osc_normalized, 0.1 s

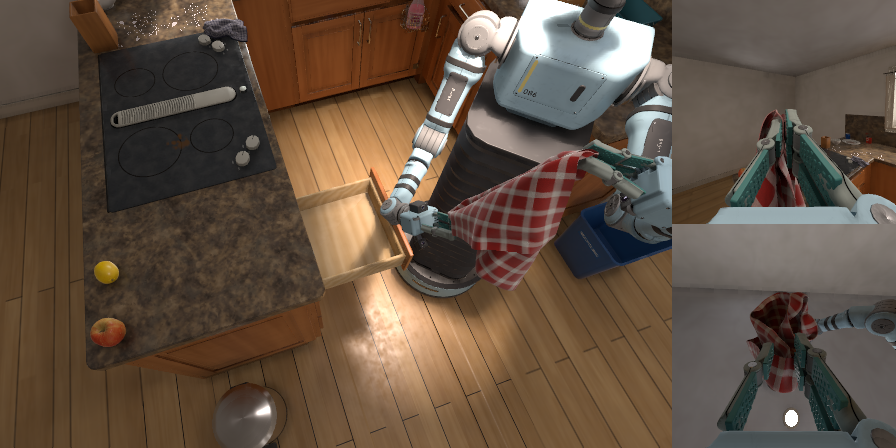R 490 -79 1218, 31 67 67, -80 57 -19, 26. L 497 17 1556, 16 -95 26, -99 -17 -1, 3. Camera 923 -159 1970, -39 -20 -90, -45 89 0

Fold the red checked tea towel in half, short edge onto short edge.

[0.003, 0.002, -0.001, 0.000, 0.000, 0.000, 0.73, 0.000, 0.000, 0.000, 0.000, 0.000, 0.000, 1.00]
